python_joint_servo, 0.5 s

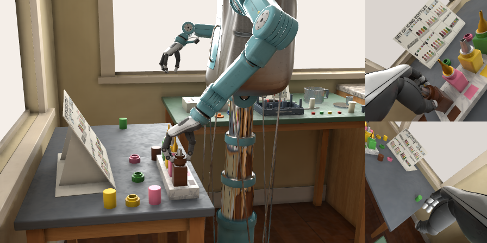R joints -37 52 35 114 80 -63 -34, 299 -449 278, 0 0 -100, 87 50 0, 35, tips 16 22 124, 21 72 126, 4 72 125. L joints -35 76 -25 114 -16 -31 92, 246 409 127, 0 1 -100, -100 -3 0, 35, tips 15 -20 124, 21 -70 125, 3 -70 125. Torso joints 576. Base. Camera 233 1664 588, 0 -96 -26, -100 -1 1
right.servo_j([-0.643, 0.905, 0.615, 1.989, 1.392, -1.092, -0.599])
right.gripper.move(0.035)
right.move_thumb(0.016, 0.022, 0.124)
right.move_index(0.021, 0.072, 0.126)
right.move_middle(0.004, 0.072, 0.125)
left.servo_j([-0.605, 1.330, -0.440, 1.990, -0.278, -0.535, 1.611])
left.gripper.move(0.035)
left.move_thumb(0.015, -0.020, 0.124)
left.move_index(0.021, -0.070, 0.125)
left.move_middle(0.003, -0.070, 0.125)
torso.move(0.576)
base.move(0.000, 0.000, 0.000)

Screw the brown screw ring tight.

right.servo_j([-0.644, 0.908, 0.619, 1.991, 1.395, -1.095, -0.596])
right.move_thumb(0.016, 0.021, 0.124)
left.servo_j([-0.155, 1.418, -0.791, 1.695, -0.706, 0.330, 1.422])
left.gripper.move(0.020)
left.move_thumb(0.017, -0.048, 0.116)
left.move_index(0.020, -0.052, 0.120)
left.move_middle(0.004, -0.062, 0.122)
torso.move(0.575)
